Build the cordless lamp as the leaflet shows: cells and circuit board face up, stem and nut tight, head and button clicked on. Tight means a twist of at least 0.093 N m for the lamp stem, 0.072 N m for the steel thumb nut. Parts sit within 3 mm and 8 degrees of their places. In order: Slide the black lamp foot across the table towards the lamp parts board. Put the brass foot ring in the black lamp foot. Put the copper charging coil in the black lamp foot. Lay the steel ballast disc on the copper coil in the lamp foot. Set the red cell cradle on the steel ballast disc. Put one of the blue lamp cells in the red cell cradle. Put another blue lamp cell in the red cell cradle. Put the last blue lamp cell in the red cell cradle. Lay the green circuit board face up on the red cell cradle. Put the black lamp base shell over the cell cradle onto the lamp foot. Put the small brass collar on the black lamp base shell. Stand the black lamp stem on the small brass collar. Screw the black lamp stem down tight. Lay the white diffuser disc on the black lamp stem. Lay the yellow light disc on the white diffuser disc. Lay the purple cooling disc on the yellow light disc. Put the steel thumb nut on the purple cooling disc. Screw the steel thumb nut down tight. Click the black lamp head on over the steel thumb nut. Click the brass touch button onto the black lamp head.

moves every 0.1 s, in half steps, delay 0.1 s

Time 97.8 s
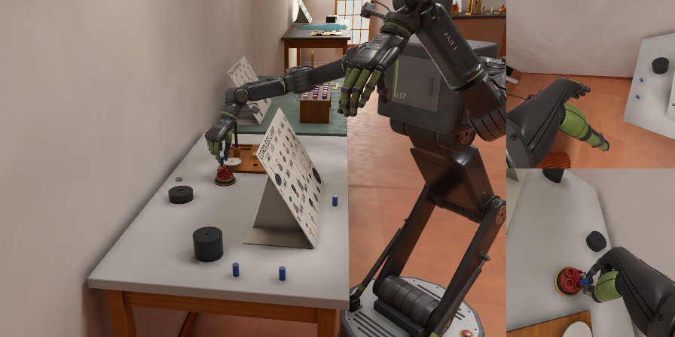C524 R465664635500600500435500424004t516533625i516560625m507544567r490541560l479540554e541612699 L553574485500600500582500558096t515512623i521394624m504394625r487393622l472396602e621583487

R500510500
R502504499
R503506500
R503508500
R501508502
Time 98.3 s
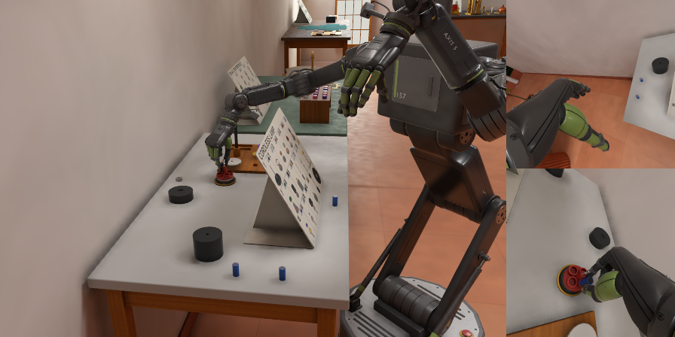C524 R465668635501600501435501424004t516533625i516560625m507544567r490541560l478540554e541615697 L553574485500600500582500558096t515512623i521394624m504394625r487393622l472396602e621583487

hold
Rt500507498
hold
hold
hold
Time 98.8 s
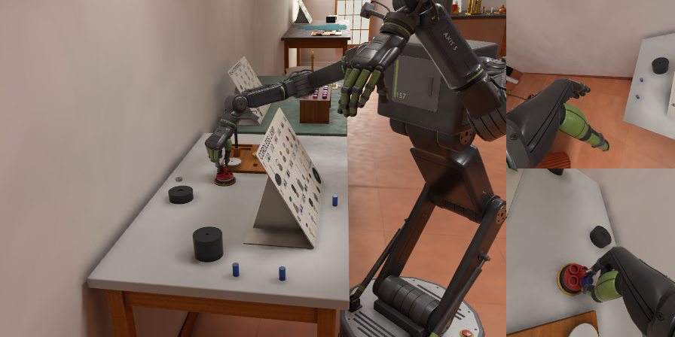C524 R465670636501600501435501424004t516533625i516560625m507544567r490541560l478540554e541615697 L553574485500600500582500558096t515512623i521394624m504394625r487393622l472396602e621583487

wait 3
E509500
E533500
E566500
E597500
E615500
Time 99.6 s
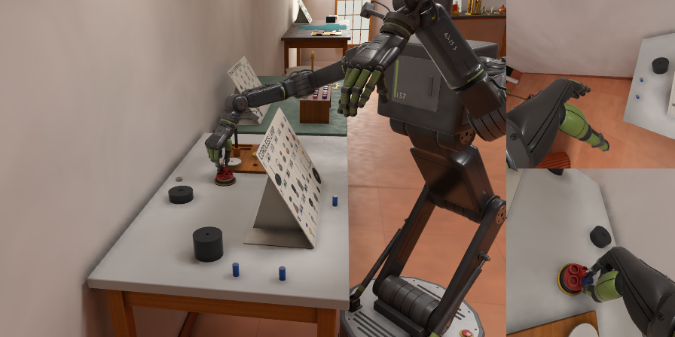C524 R465670636501600501435501424004t516533625i516560625m507544567r490541560l478540554e541615697 L553574485500600500582500558096t515512623i521394624m504394625r487393622l472396602e621583487

E614500
E593500
R504496499 E559500
Rt499506498i501494499
hold
